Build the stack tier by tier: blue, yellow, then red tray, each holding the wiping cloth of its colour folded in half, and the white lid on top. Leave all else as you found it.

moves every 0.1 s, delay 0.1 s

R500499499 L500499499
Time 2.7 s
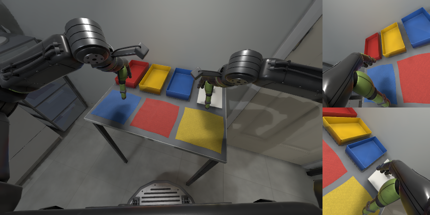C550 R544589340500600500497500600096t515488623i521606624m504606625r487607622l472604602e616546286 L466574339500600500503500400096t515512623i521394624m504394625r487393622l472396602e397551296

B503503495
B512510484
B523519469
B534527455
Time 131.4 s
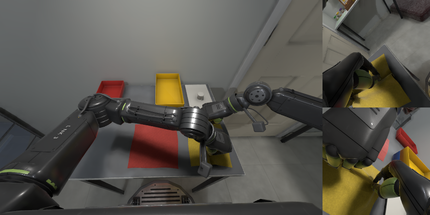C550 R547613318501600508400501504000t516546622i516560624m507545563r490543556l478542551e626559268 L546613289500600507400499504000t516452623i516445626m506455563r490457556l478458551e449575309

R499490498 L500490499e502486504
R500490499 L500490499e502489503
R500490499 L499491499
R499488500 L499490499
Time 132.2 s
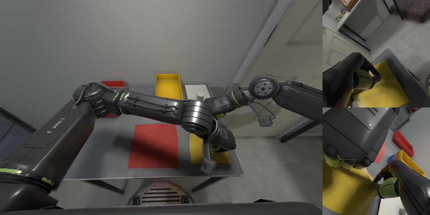C550 R547606318501600508400501504000t516546622i516560624m507545563r490543556l478542551e627557268 L546607289500600507400500504000t516453623i516445626m506455563r490457556l478458551e450565311

hold
Rt501511496
Rt501505498i502491497m500500502r500499502l500499501 Lt501492497i502512495m500500502r500501502l500501501
Rt500493501i501498500m500499504r500499504l500499503 Lt500503500i501503498m500501504r500501504l501501503
Rt499486502i499503501m500499509r500497507l501497506 Lt500511501i500497500m500503508r500503507l501502507
Rt499485502i499504501m500499506r500498508l501498507 Lt499511501m500501509r500502508l500501505
Rr500499505 Li499497500
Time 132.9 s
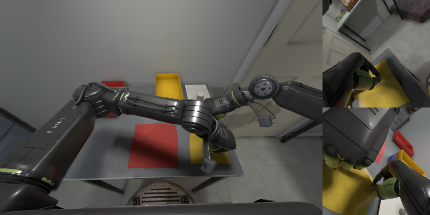C550 R547606318501600508400501504000t516540623i516559625m507544567r490541560l478540554e627557268 L546607289500600507400500504000t516457623i517445625m506456567r490459560l479460554e450565311

Rt500496500m500500502r500500502 Lr500500502l500500502
Rt500499500m500500502r500500501 Lt500501500m500500502r500500501
Rm500500502r500500501 Lm500500501r500500501
Rm500500502 Ll500500501
hold
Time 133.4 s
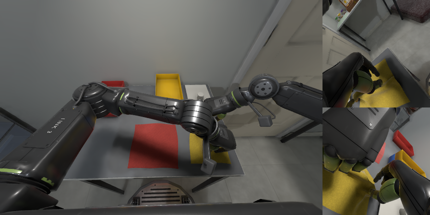C550 R547606318501600508400501504008t515530624i515564625m507543573r490540566l479539559e627557268 L546607289500600507400500504000t515465624i516442625m506457574r490460566l478461559e450565311

hold
R499498499 Ll501500501
R499494499 L497498499
R499489499500500501500 L495496499
R500486499499499501500 L492495500500499500500
R501485499499499501500 L489495502
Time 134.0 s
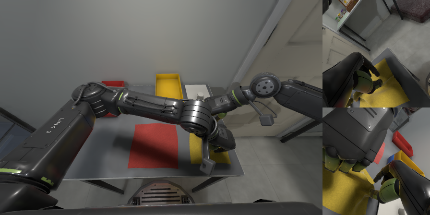C550 R547604318500600508400500504008t515530624i515564625m507543574r490540566l479539559e627557267 L545606289500600507400500504000t515465624i516442625m506457574r490460566l479461560e449565311

R506490499 L485496506500499499500
R513496499499499500500 L484498510500499499500
R520500499 L484500513499499500500
R523501498499499500500 L485501516499499500500
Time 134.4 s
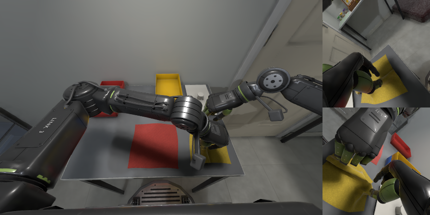C550 R550601318499600506400499502008t515530624i515564625m507543574r490540566l479539559e628556266 L540605292501600507400501502000t515465624i516442625m506457574r490460566l479461560e443565311

R520501495499499500500 L487501517499499500500
R514502492499498500500 L490501518499498500500
R510506491499498499500 L494503518
R508511491 L496504519500499500500
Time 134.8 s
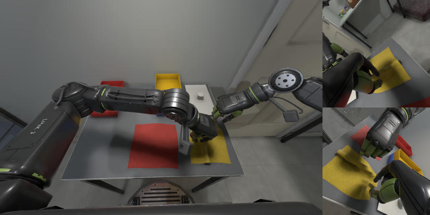C550 R559602316499600505400499500008t515530624i515564625m507543574r490540566l479539559e630555259 L534606299500600505400500500000t515465624i516442625m506457574r490460566l479461560e435565311

R506513490499499500500 L498505518499498500500
R505513490499498500500 L499505517
R503511492 L500504513
R501507495 L500502509500499500500
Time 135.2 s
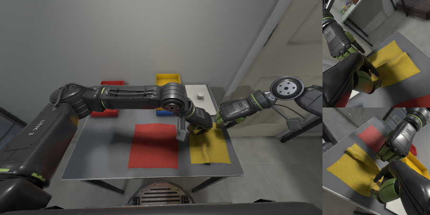C550 R562607313499600504400499498008t515530624i515564625m507543574r490540566l479539559e631555255 L534608307500600504400500498000t515465624i516442625m506457574r490460566l479461560e434567310

R500503497 L500501504
hold
hold
hold
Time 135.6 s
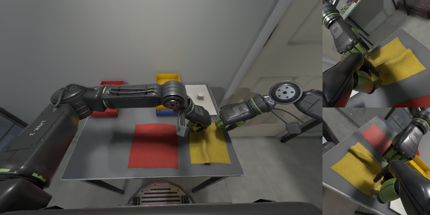C550 R563610311499600504400499498008t515530624i515564625m507543574r490540566l479539559e631555254 L534609310500600503400500497000t515465624i516442625m506457574r490460566l479461560e434567310

R499500498 L500501499
R499503497 L500503498
R498506496 L499507497
R498509496 L499510496
R498510495500499499500 L500511496
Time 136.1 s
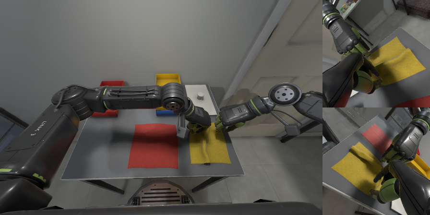C550 R562611311499600504400499498008t515530624i515564625m507543574r490540566l479539559e631555254 L534611310500600504400500497000t515465624i516442625m506457574r490460566l479461560e434568310

R498509495 L500510496
R498506496 L500508496
R498504497 L500505497
hold
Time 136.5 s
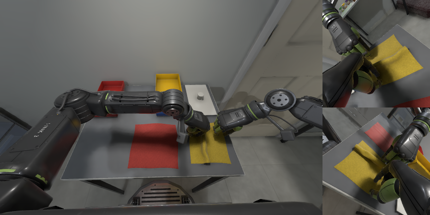C550 R562615309500600503400500497008t515530624i515564625m507543574r490540566l479539559e631556254 L534616308500600503400500497000t515465624i516442625m506457574r490460566l479461560e434571309

L499500499
hold
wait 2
R499500499
L499500500
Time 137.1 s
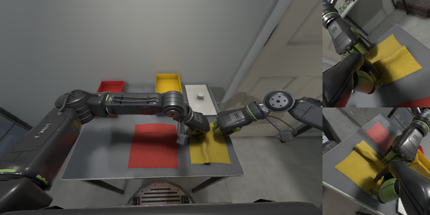C550 R562616309500600503400500497008t515530624i515564625m507543574r490540566l479539559e631556254 L534617308500600504400500497000t515465624i516442625m506457574r490460566l479461560e434572309

R500500499
R500500500 L499501499
R500500500 L497501499
R500500499 L494501499
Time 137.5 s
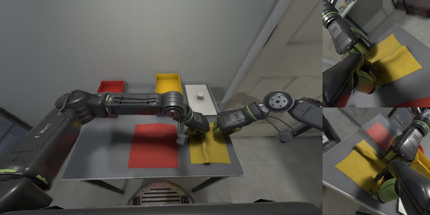C550 R562617309500600503400500497008t515530624i515564625m507543574r490540566l479539559e631556254 L534617308500600504400500497000t515465624i516442625m506457574r490460566l479461560e434572309

R501500499 L493500499
R501500499 L493500499
R501501499 L493500499
R501501499 L493501499
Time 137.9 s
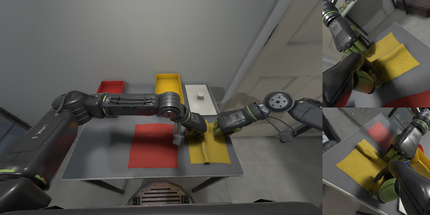C550 R563617309500600504400500497008t515530624i515564625m507543574r490540566l479539559e631556254 L532618308500600504400500497000t515464624i516441625m506456574r490460566l479461560e432572309

R501500499 L492501499500500501500
R501500500 L492501499i500501500
R501500500 L492501500
R501500499 L492501500i501504499
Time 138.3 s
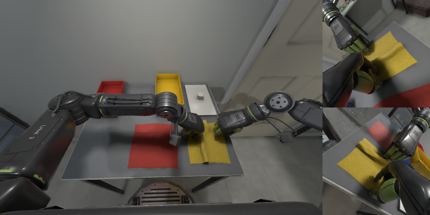C550 R563618309500600504400500497008t515530624i515564625m507543574r490540566l479539559e631556253 L529617308500600504400500497002t515464624i515438626m506456574r490460566l479461560e430572308

R502501499 L491501499i501505499
R502500500 L492501499i501505499
R502500500i500498500 L492501500
Ri500497500 L493501500i500504499
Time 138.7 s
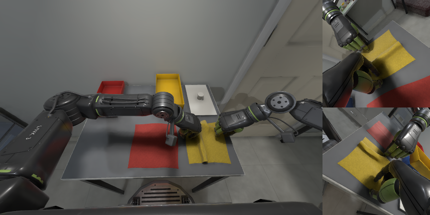C550 R564618309500600504400500497009t515530624i515565626m507543574r490540566l479539559e632556253 L527618308500600504400500497001t515465624i516440626m506456574r490460566l479461560e427572308

Li500505499
Ri500496499
Ri500496499 L498500500
Ri500496499
